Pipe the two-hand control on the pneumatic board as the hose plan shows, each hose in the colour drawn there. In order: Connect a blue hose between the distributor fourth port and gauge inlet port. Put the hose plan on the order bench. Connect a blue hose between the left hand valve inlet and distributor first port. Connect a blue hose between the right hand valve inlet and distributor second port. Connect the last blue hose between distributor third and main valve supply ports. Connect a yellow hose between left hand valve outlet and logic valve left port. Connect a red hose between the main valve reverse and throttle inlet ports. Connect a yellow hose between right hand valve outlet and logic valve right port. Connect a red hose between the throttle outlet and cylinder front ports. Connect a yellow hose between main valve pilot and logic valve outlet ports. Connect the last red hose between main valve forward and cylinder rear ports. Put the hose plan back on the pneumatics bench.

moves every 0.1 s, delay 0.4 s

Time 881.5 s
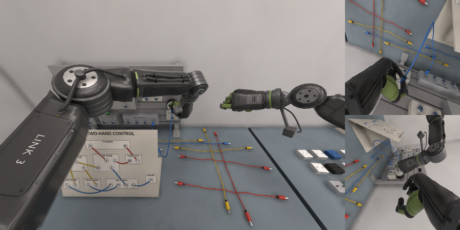C538 R564569352488570570402483500013t517527606i517567608m507543574r490541566l479539559e633551258 L504582366434545560446416504003t517468607i519444608m507455563r490457556l478458551e458527305 E500537

hold
L499499499
L499500499
L499504500499499500500
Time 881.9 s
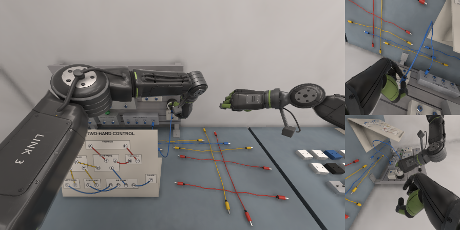C538 R564570353488570570402483500013t517527606i517567608m507543574r490541566l479539559e633551259 L503582365434545560446416504003t517468607i519444608m507455563r490457556l478458551e457527305 E500537

L499508501e503514505
L498513502498499500500e502521507
L498517503498498500500e503524507
L498519503497498500500e505525506
L499519503497498500500e506525505
L499520502498498500500e506526505
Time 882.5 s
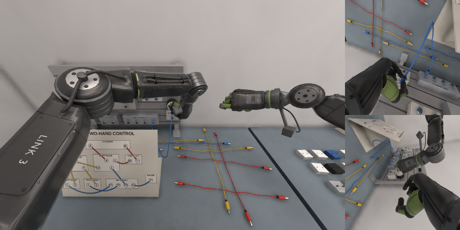C538 R564570353488570570402483500013t517527606i517567608m507543574r490541566l479539559e633551259 L503583366434546559446416504003t517468607i519444608m507455563r490457556l478458551e458529306 E500537

L499520503498498500500e506525503
L498520505e507525503
L498518506e507524502
L499517506
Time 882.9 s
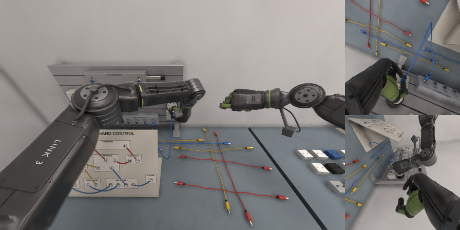C538 R564570353488570570402483500013t517527606i517567608m507543574r490541566l479539559e633551259 L503591367432548556446416506003t517468607i519444608m507455563r490457556l478458551e458539308 E500537

L499515505e506520500
L499509503
L499507501
Re500501501 Le505507499
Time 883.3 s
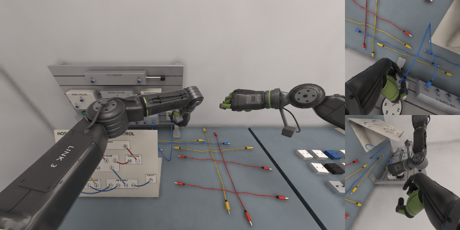C538 R564569353488570570402483500013t517527606i517567608m507543574r490541566l479539559e633551259 L503600370431549553446416507003t517468607i519444608m507455563r490457556l478458551e460549309 E500537

L499500499
hold
hold
hold
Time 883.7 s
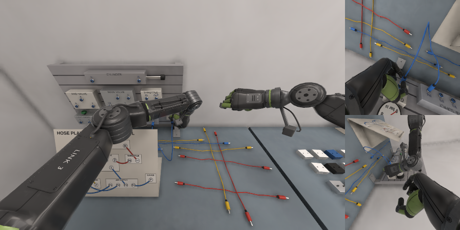C538 R564569353488570570402483500013t517527606i517567608m507543574r490541566l479539559e632551259 L503605372431549553446416507003t517468607i519444608m507455563r490457556l478458551e461554309 E500537

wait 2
L499498500
L499498502
L499498502
L499498502
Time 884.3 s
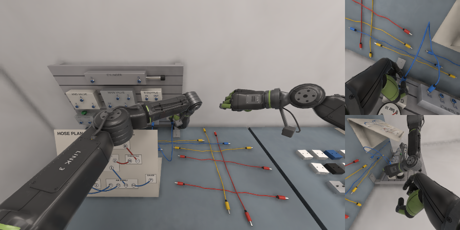C538 R564570353488570570402483500013t517527606i517567608m507543574r490541566l479539559e633552259 L503607372431549553446416507003t517468607i519444608m507455563r490457556l478458551e461556309 E500537

L499498502
L499499501
L499499501
L499499501
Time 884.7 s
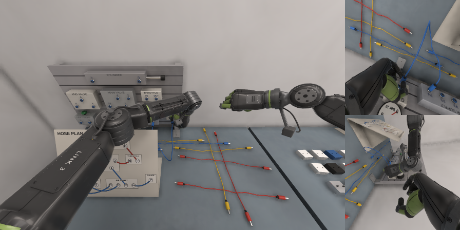C538 R564570353488570570402483500013t517527606i517567608m507543574r490541566l479539559e633552259 L503606373431549553446416507003t517468607i519444608m507455563r490457556l478458551e462556309 E500537

L499499501
L499499501
L499499501
L498499502
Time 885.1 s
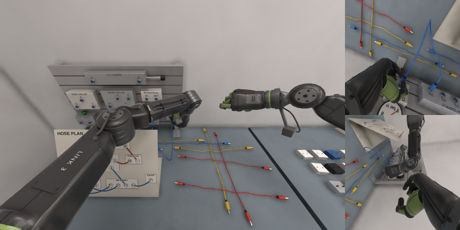C538 R564570353488570570402483500013t517527606i517567608m507543574r490541566l479539559e633552259 L503606374431549553446416507003t517468607i519444608m507455563r490457556l478458551e463556309 E500537

L498499502t500496497
L498499502t500495497i502507497
L498499499t500494496i502508496
L498499498t499495496
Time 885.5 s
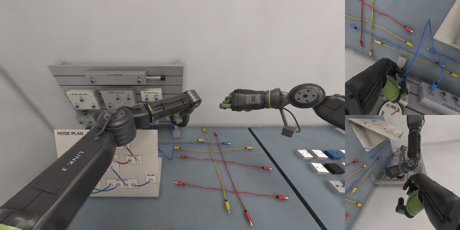C538 R564570353488570570402483500013t517527606i517567608m507543574r490541566l479539559e633552259 L503606375431549553446416507003t517468607i519444608m507455563r490457556l478458551e464556309 E500537

Ll500500499
hold
hold
hold
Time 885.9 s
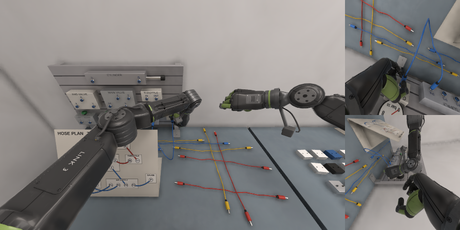C538 R564570353488570570402483500013t517527606i517567608m507543574r490541566l479539559e632552259 L503606376431549553446416507003t519467607i519444609m507455563r490457556l478458551e464556309 E500537

Lt499496497
L499500499t499495496i500510495
L499500500i500510494
L499499501t499493495i501511493
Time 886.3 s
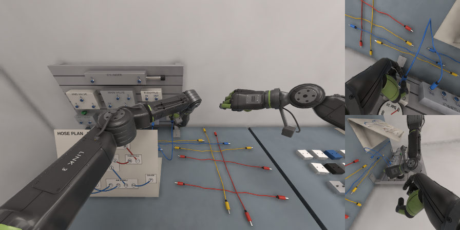C538 R564570353488570570402483500013t517527606i517567608m507543574r490541566l479539559e633552259 L503606376431549553446416507003t518467607i520444609m507455563r490457556l478458551e464556309 E500537

L498499502t500491494i503513492
L498499503t500489493i503514491
L498499503t500487492i504516490
L499499502t500486490i504517488
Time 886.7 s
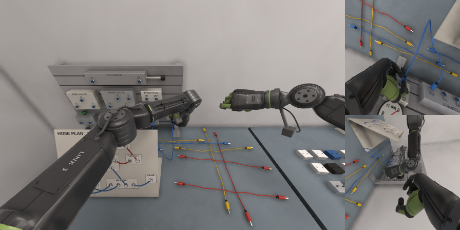C538 R564570353488570570402483500013t517527606i517567608m507543574r490541566l479539559e633552259 L503606376431549553446416507003t518467607i518444609m507455563r490457556l478458551e464556309 E500537

L499499502t500484489i504519486
L498499503i504519487
L498499504
hold
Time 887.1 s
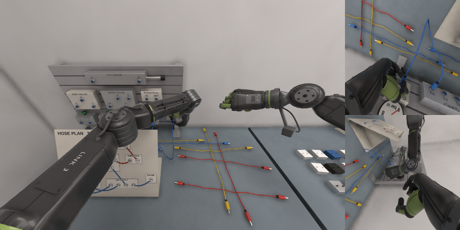C538 R564570353488570570402483500013t517527606i517567608m507543574r490541566l479539559e632552259 L503606377431549553446416507003t519467607i519444609m507455563r490457556l478458551e465556309 E500537

L498499504
L498499505
hold
L498500504
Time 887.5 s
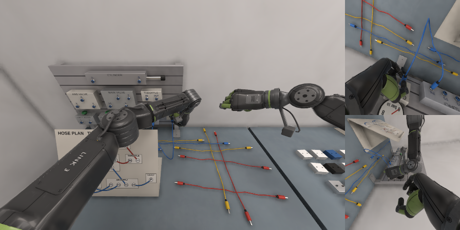C538 R564570353488570570402483500013t517527606i517567608m507543574r490541566l479539559e633552260 L503606378431549553446416507003t519467607i519444609m507455563r490457556l478458551e466557309 E500537

hold
hold
hold
hold
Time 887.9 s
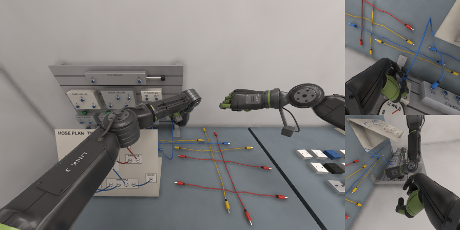C538 R564570353488570570402483500013t517527606i517567608m507543574r490541566l479539559e632552260 L503606378431549553446416507002t520467607i519444609m507455563r490457556l478458551e467557309 E500537

hold
hold
L498499502
hold
